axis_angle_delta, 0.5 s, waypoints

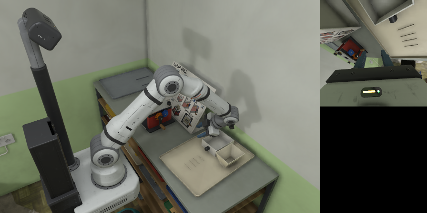R 552 -34 140, -25 58 -78, -46 -77 -43, 45. Base. Camera -123 -750 1018, 42 68 -60, 85 -52 0

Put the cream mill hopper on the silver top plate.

position: 6.5 -12.9 -0.8; rotation: -0.68 -0.51 0.53 41.6
